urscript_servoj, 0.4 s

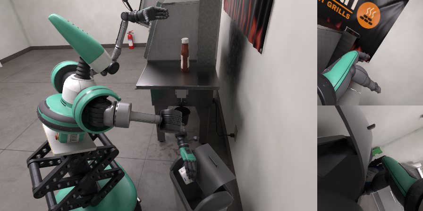R joints 99 36 -131 75 73 -100 143, 445 -403 474, -44 -28 -85, -11 -93 35, 91, tips 14 -6 125, 21 97 127, 4 104 126, -13 95 122, -28 98 106. L joints 101 19 -17 87 84 -65 56, 612 26 1208, -13 -97 -19, -93 19 -31, 96, tips 15 12 123, 21 -106 124, 4 -106 125, -13 -107 122, -28 -104 102. Torso joints 63. Camera -41 -890 1386, 46 69 -55, 80 -59 -7
servoj([1.7197, 0.6218, -2.2791, 1.3081, 1.2820, -1.7451, 2.5007]) # right
rq_move(12) # right
set_thumb([0.014, -0.006, 0.125]) # right
set_index([0.021, 0.097, 0.127]) # right
set_middle([0.004, 0.104, 0.126]) # right
set_ring([-0.013, 0.095, 0.122]) # right
set_little([-0.028, 0.098, 0.106]) # right
servoj([1.7573, 0.3344, -0.2892, 1.5130, 1.4670, -1.1407, 0.9690]) # left
rq_move(0) # left
set_thumb([0.015, 0.012, 0.123]) # left
set_index([0.021, -0.106, 0.124]) # left
set_middle([0.004, -0.106, 0.125]) # left
set_ring([-0.013, -0.107, 0.122]) # left
set_little([-0.028, -0.104, 0.102]) # left
set_torso([0.063])

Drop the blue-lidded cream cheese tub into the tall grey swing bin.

servoj([1.6662, 0.5859, -2.2720, 1.2153, 1.2713, -1.7070, 2.4745]) # right
rq_move(16) # right
set_thumb([0.014, -0.005, 0.125]) # right
set_index([0.021, 0.098, 0.127]) # right
set_middle([0.004, 0.105, 0.126]) # right
set_ring([-0.013, 0.096, 0.122]) # right
set_little([-0.027, 0.098, 0.106]) # right
servoj([1.7572, 0.3349, -0.2887, 1.5141, 1.4673, -1.1407, 0.9691]) # left
